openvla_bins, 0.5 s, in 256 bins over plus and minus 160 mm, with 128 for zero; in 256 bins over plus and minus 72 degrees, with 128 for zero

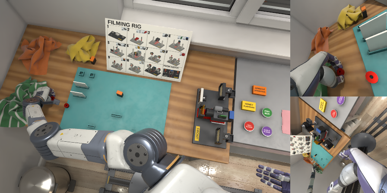R 458 282 812, -94 -33 7, 4 8 100, 96, tips 15 -12 123, 21 106 124, 4 106 125, -13 107 122, -28 104 102. L -501 10 1179, 0 31 95, 17 94 -30, 17, tips 15 -29 124, 24 -62 125, 6 -61 125, -10 -40 61, -21 -39 55. Base. Camera 1139, 0 -31 -95

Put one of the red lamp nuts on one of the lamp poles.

128 128 128 128 128 128 255 128 128 128 128 128 128 128 128 128 128 128 128 128 128 128 163 108 75 128 128 128 5 129 126 127 128 130 127 128 129 127 128 127 126 127 128 126 128 128 128
